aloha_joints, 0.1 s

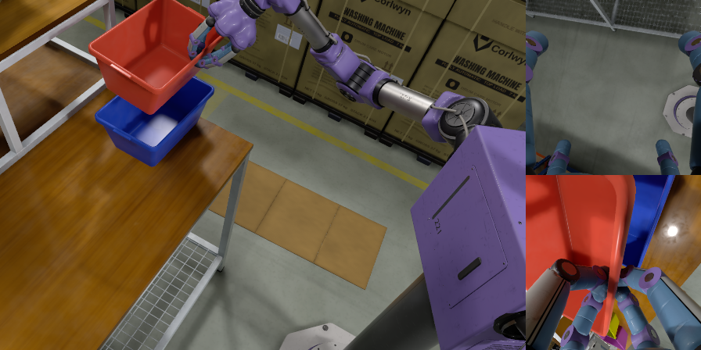R joints 38 53 102 103 -124 -62, 649 -490 325, 57 9 -82, -41 89 -18, 4, tips 0 -14 176, 8 2 177, -3 10 179, -12 -4 176. L joints 45 114 143 -103 109 -50, 354 373 428, 46 17 -87, 47 -88 8, 195, tips 0 110 179, 110 0 179, 0 -110 179, -110 0 179. Camera 600 435 1075, -12 -61 -79, -99 -2 17
[0.780, 1.986, 2.491, -1.806, 1.902, -0.874, 1.00, 0.000, 0.110, 0.179, 0.110, 0.000, 0.179, 0.000, -0.110, 0.179, -0.110, 0.000, 0.179, 0.671, 0.921, 1.780, 1.793, -2.167, -1.088, 0.02, 0.000, -0.014, 0.176, 0.008, 0.002, 0.177, -0.003, 0.010, 0.179, -0.012, -0.004, 0.176]

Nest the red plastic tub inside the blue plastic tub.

[0.780, 1.984, 2.491, -1.809, 1.905, -0.875, 1.00, 0.000, 0.110, 0.179, 0.110, 0.000, 0.179, 0.000, -0.110, 0.179, -0.110, 0.000, 0.179, 0.608, 0.923, 1.783, 1.741, -2.092, -1.137, 0.00, 0.000, 0.004, 0.164, -0.029, 0.000, 0.147, 0.000, -0.030, 0.145, 0.020, 0.009, 0.150]
